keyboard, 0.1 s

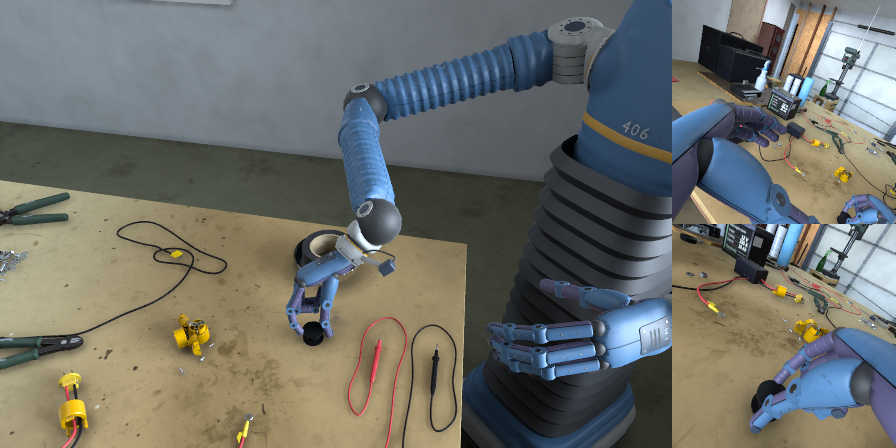R -43 724 631, -12 92 -38, -97 -19 -13, 24, tips 16 13 145, 15 68 142, 6 36 77, -9 32 66. L 233 455 429, -70 40 60, 68 12 72, 116, tips 15 27 139, 23 -111 142, 6 -111 142, -11 -111 137. Camera 749, 0 60 80, 100 0 0

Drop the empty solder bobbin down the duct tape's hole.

R> r1 x15 index 0 -1 0 middle 1 0 -1
